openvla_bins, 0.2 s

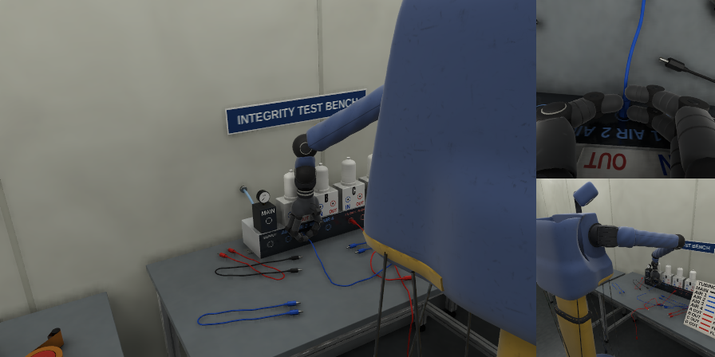R 140 224 1638, 3 92 38, -88 21 -43, 3, tips 0 -15 160, 15 8 161, -15 13 162. Base. Camera 799, -6 -94 -32

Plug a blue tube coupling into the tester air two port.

131 130 123 120 131 125 0 128 128 128 128 128 128 128 128 128 128 128 128
